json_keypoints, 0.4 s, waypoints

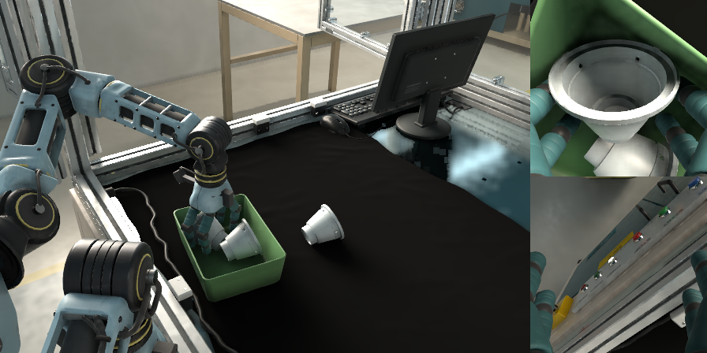R 345 50 120, 0 0 -100, 0 100 0, 112, tips 19 -66 131, 19 66 131, -19 66 131, -19 -66 131. L 300 475 36, -3 1 -100, 38 92 -1, 75, tips 19 46 131, 19 -46 131, -19 -42 132, -19 42 132. Camera 559 -249 673, -17 82 -55, 98 20 0
{"right": {"points": [344.9, 50.3, 240.1, 344.8, -15.9, 120.2, 344.6, 115.8, 119.9], "thumb": [18.6, -65.8, 131.2], "index": [18.6, 65.7, 131.2], "middle": [-18.6, 65.7, 131.2], "ring": [-18.6, -65.7, 131.2]}, "left": {"points": [303.8, 474.2, 156.2, 318.5, 518.9, 35.9, 282.2, 430.8, 36.5], "thumb": [18.6, 45.5, 130.8], "index": [18.6, -46.0, 131.4], "middle": [-18.6, -41.9, 131.7], "ring": [-18.6, 41.7, 131.8]}}

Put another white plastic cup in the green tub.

{"right": {"points": [344.8, 50.0, 240.1, 344.7, -15.9, 120.2, 344.6, 115.8, 120.0]}, "left": {"points": [310.2, 471.9, 192.7, 325.6, 517.5, 72.5, 289.0, 427.6, 72.9], "thumb": [18.6, 43.7, 130.8], "index": [18.6, -49.0, 130.4], "middle": [-18.6, -44.2, 131.5], "ring": [-18.6, 43.5, 130.7]}}
